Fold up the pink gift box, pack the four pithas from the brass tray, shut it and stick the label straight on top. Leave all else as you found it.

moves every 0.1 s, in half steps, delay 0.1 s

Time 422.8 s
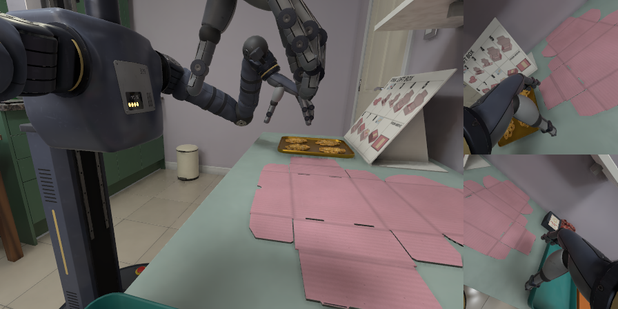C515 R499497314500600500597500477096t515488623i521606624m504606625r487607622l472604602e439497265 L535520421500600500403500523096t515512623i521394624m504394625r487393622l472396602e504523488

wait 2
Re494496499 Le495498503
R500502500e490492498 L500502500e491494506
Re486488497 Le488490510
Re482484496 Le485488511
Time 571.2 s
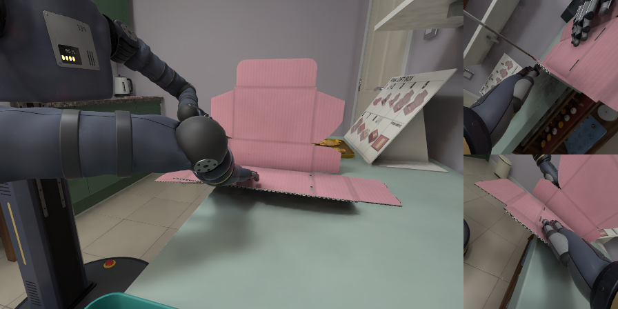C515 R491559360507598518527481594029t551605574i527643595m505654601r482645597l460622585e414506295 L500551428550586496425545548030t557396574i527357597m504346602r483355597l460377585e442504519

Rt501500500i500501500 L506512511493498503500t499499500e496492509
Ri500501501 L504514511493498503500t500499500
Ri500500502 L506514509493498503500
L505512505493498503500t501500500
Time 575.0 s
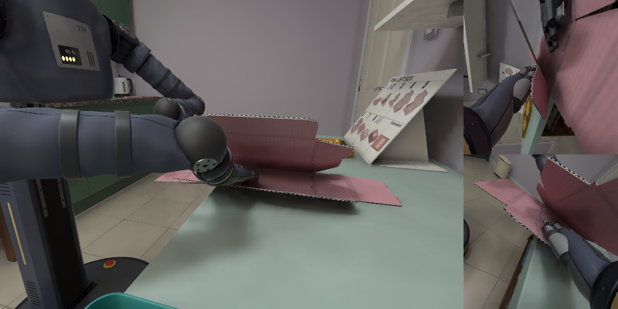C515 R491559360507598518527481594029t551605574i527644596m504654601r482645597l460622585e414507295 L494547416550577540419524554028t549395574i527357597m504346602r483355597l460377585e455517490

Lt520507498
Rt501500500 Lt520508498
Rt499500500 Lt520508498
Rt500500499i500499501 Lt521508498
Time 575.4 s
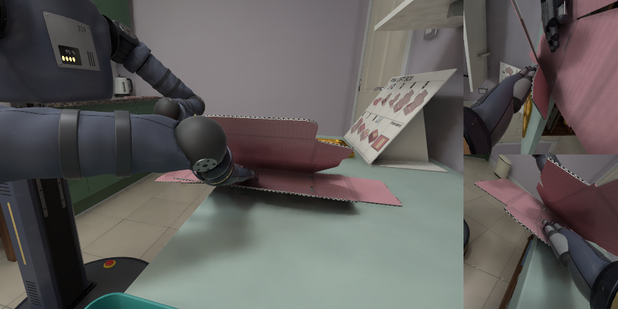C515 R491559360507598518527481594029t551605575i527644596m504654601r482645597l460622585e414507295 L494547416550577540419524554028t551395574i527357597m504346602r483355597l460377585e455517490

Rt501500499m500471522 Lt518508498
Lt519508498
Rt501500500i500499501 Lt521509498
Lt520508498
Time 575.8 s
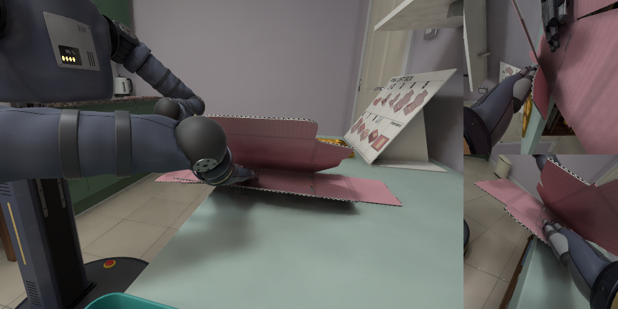C515 R491559360507598518527481594028t552605574i527644597m504654601r482645597l460622585e414507295 L494547416550577540419524553029t551395574i527357597m504346602r483355597l460377585e455517490

Lt521508498
Rt498500500m500472522 Lt520507498
hold
Rt500499500 Lt519507498
Rt501500500 Lt520508497
Ri501498501m500473522
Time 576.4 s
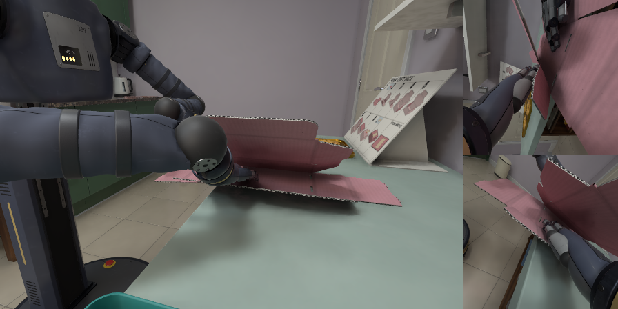C515 R491559360507598518527481594028t550605574i527644597m504654601r482645597l460622585e414507295 L494547416550577540419525553029t552395574i527357597m504346602r483355597l460377585e455517490

Rt501500500
Lt522509498
Ri500500501 Lt523510498
Ri500501500 Lt522509498
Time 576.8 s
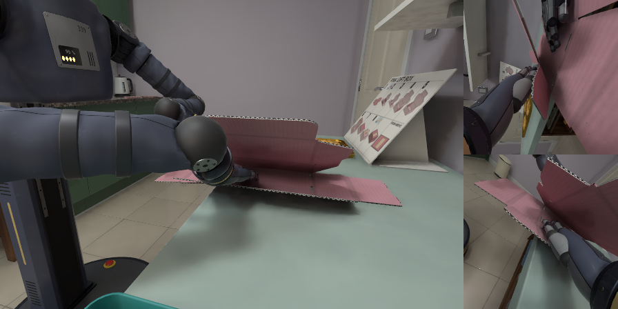C515 R491559360507598518527481594028t551605574i527643596m504654601r482645597l460622585e414507295 L494547416550577540419524553029t552396574i527357597m504346602r483355597l460377585e455517490

Lt521509498
Rt499500500i500498502
Lt516506499
Ri499498502 Lt515505499
Ri499498502 Lt513504499
Ri499498503 Lt517506499
Rt501500500 L501510494t515505499
Lt511503499
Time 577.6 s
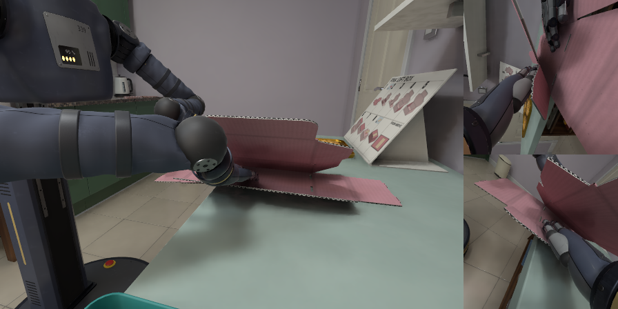C515 R491559360507598518527481594029t550605574i527644596m504654601r482645597l460622585e414507295 L494547416549577540419524553030t551396574i527357597m504346602r483355597l460377585e455517490

Lt513504499
Lt512503499
Lt511503500
Ri500498502 Lt509503500
Rm501472523 Lt507502500
hold
Lt508502500
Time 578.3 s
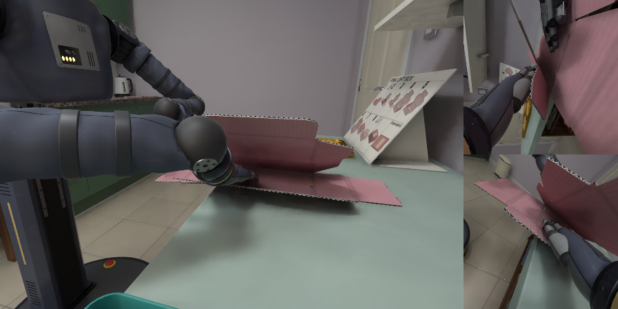C515 R491559360507598518527481594029t551605574i527644597m504654601r482645597l460622585e414507295 L494547416550577540419524554028t548394574i527357597m504346602r483355597l460377585e455517490

Rr501500501
Rm501471523
Rr500499501 Lt510503499
Rr499501499 Lt511504499
Ri499498502
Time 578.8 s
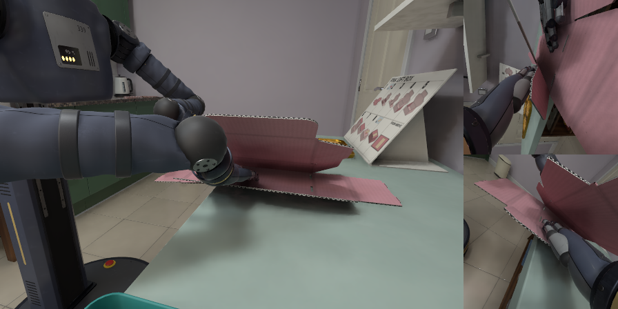C515 R491559360507598518527481594029t551605574i527643597m504654601r483645598l460622585e414507295 L494547416550577540420524555027t547394574i527357597m504346602r483355597l460377585e455517490

Rr500499500
Lt510503500
Rt500500501r500499500 Lt511503500
Lt509502500
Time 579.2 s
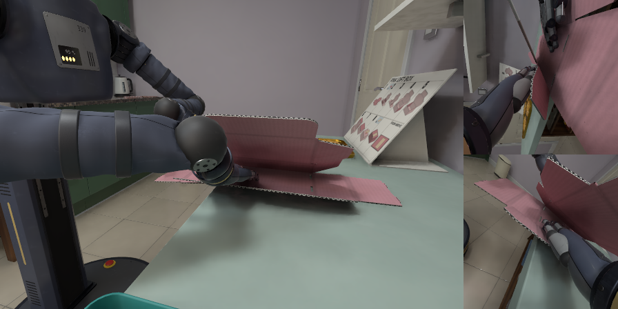C515 R491559360507598518527481594028t551605574i527643597m505654601r482645597l460622585e414507295 L494547416550577540420524554028t548395574i527357597m504346602r483355597l460377585e456517490

Lt509503500
Rm500471522r500500501 Lt507502500
Lt507502500
Rt501499499
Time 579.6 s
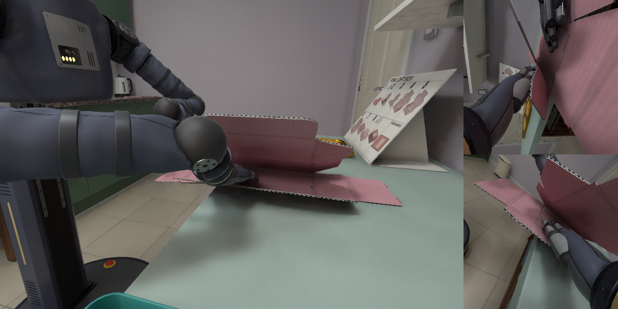C515 R491559360507598518527481594028t551605575i527643597m504654601r482645597l460622585e414507295 L494547416550577540420524555028t548394574i527357597m504346602r483355597l460377585e456517490

Lt506502500
hold
Rt502500500
Rt504499500m501472522 Lt506501501
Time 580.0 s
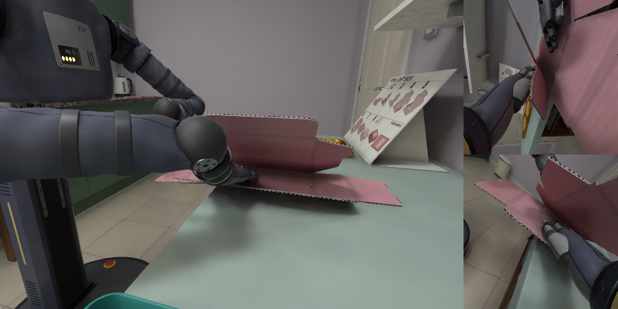C515 R491559360507598518527481594029t552604574i527643597m504654601r482645597l460622585e414507295 L494547416550577540420523555028t547394574i527357597m504346602r483355597l460377585e456517490

Rt501500500 Lt506502501
Rt498501500 Lt505501501
Rt498501500 Lt504502500
Rt498501500m501473522r500500499 Lt505502500
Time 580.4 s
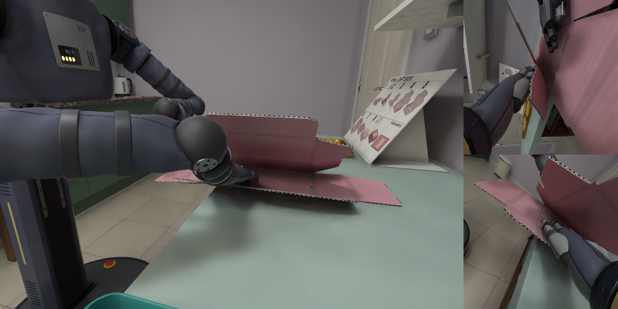C515 R491559360507598518527481594029t553604574i527643597m504654601r482645597l460622585e414507295 L494547415550577540420523555027t546393575i527357597m504346602r483355597l460377585e456517490

Rt497501500r500499500
Rr501500500 Lt509502500
Rr500500501 Lt510503500
Ri500498503 Lt508502500
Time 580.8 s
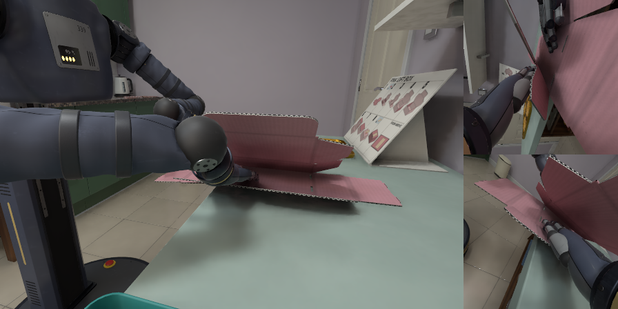C515 R491559360507598518527481594028t551605574i527643597m504654601r482645597l460622585e414507295 L494547415550577540420523555027t546394574i527357597m504346602r483355597l460377585e456517490

Lt508503500
Rt501499500 Lt508502500
Ri500499502r500499501
Ri499498502m500473522r500498501 Lt508503500
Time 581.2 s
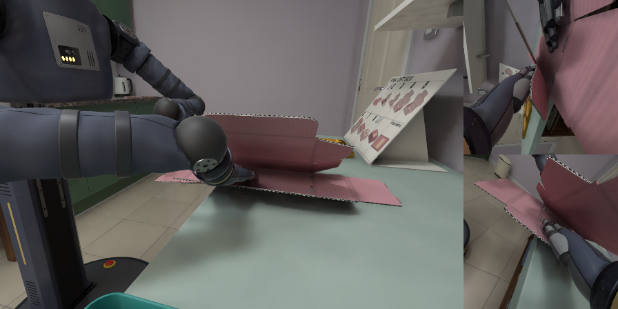C515 R491559360507598518527481594029t550605574i527644597m505654601r482645597l460622585e414507295 L494547416550577540420523555028t547394574i527357597m504346602r483355597l460377585e456517490

Lt507502500
Rt501500500i499497503r500500499
Ri500498502r500499500
Rr500499501
Rt499501499r500500501 Lt506502501
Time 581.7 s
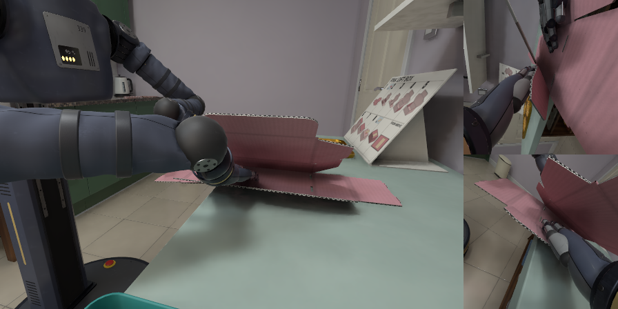C515 R491559360507598518527481594029t552605574i527644597m504654601r482644597l460622585e414507295 L494547416550577540420523555028t547394574i527357597m504346602r483355597l460377585e456517490

Rr500502499 Lt507502500
Rr500501500 Lt506502501
Rr500499501
Rr500499501
Rt500500501 Lt506502500
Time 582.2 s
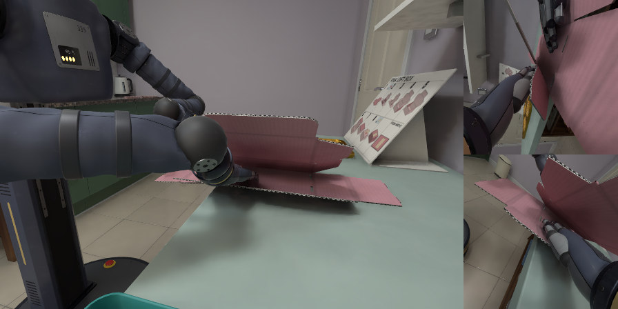C515 R491559360507598518527481594028t551606573i527644597m504654601r482645597l460622585e414507295 L494547415550577540420523555028t546394574i527357597m504346602r483355597l460377585e456517490

hold
Rt500499501
Lt507502500
Rt501499500 Lt506501500
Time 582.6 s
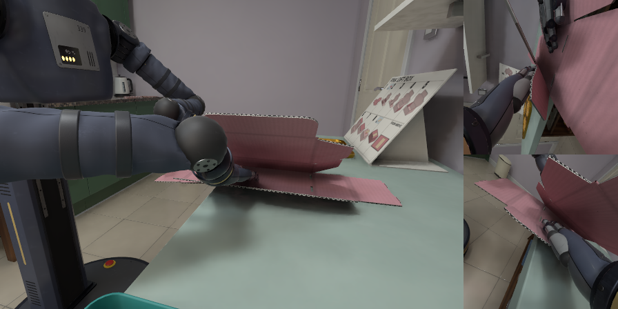C515 R491559360507598518527481594029t551605574i527644597m504654601r482645597l460622585e414507295 L494547415550577540420523555028t546394574i527357597m504346602r483355597l460377585e456517490

Rt501500500 Lt507502500
Rt500501500 Lt505501500
Ri499498503 Lt506502500
Rt499500500 Lt505501501
Rt498500500
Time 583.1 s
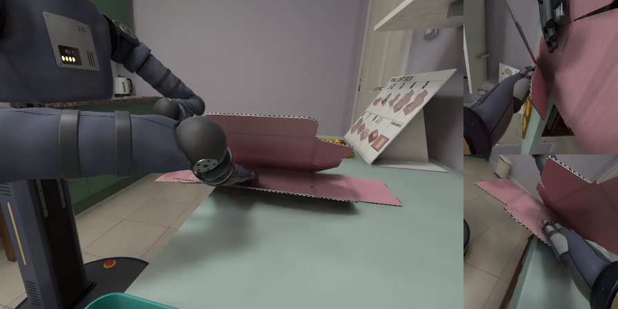C515 R491559360507598518527481594029t552605575i527644597m504654601r482645597l460622585e414507295 L494548415550577541420523555028t546394574i527357597m504346602r483355597l460377585e456517490

Ri500498502 Lt504501501
Rt501500500i500498503 Lt505502500
Rt501500500i500498502 Lt503501500
Ri500499501 Lt505501500
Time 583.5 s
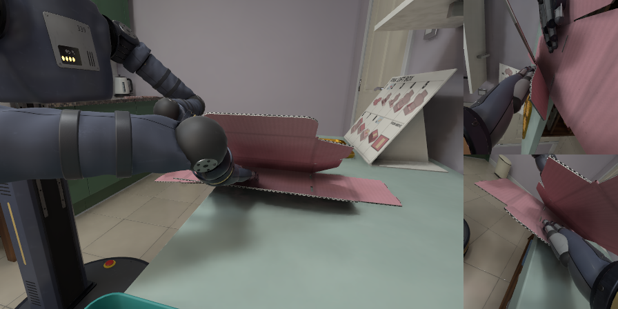C515 R491559360507598518527481594029t550605575i527644597m504654601r482645597l460622585e414507295 L494548415550577540420523555027t545393574i527357597m504346602r483355597l460377585e456517490

Rt502499500 Lt506502500
Ri500498502
Lt506502500
Ri500497503 Lt508502500
Rt499500500
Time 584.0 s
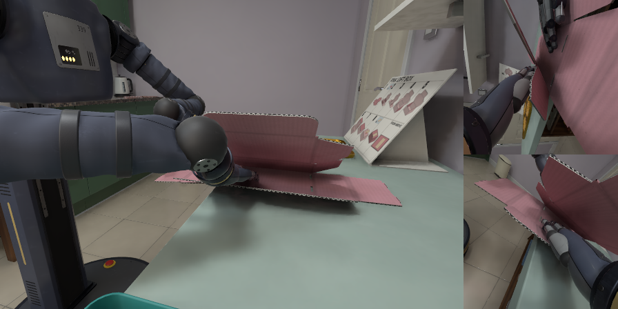C515 R491559360507598518527481594029t553605574i527644597m504654601r482645597l460622585e414507295 L494548415550577541420523555027t545394574i527357597m504346602r483355597l460377585e456517490

hold
Rt498501500
Rt498501500
Rt498501499
Rt499500499
Rt501499499 Lt507502501
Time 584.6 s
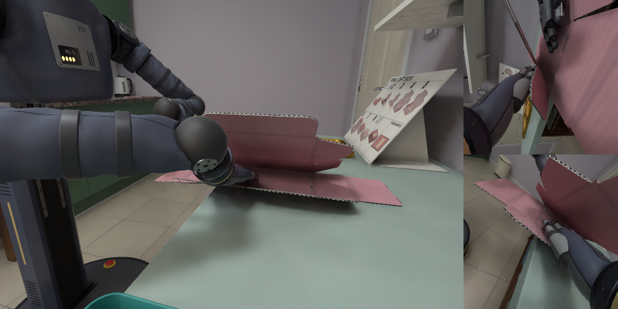C515 R491559360507598518527481594028t550606574i527643597m504654601r482645597l460622585e414507295 L494547416550577541420523555027t546393574i527357597m504346602r483355597l460377585e456517490

Rt502500500
Rt502499500 Lt508503501
hold
Rt499500500
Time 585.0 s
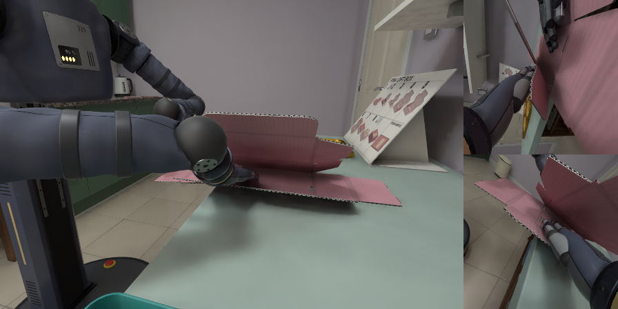C515 R491559360507598518527481594028t552605574i527643597m504654601r482645597l460622585e414507295 L494547415550577541420523555027t546393574i527357597m504346602r483355597l460377585e456517490

Rt501500501 Lt509503500
Rt502499501 Lt509503500
Rt500500501
Rt499500500
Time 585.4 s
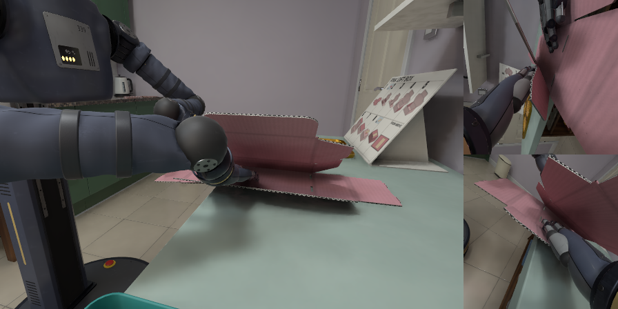C515 R491559360507598518527481594029t552605574i527643597m504654601r482645597l460622585e414507295 L494547415550577541420523555028t547394574i527357597m504346602r483355597l460377585e456517490

Lt508502500
Ri499498503 Lt507502500
hold
Lt506501500
hold
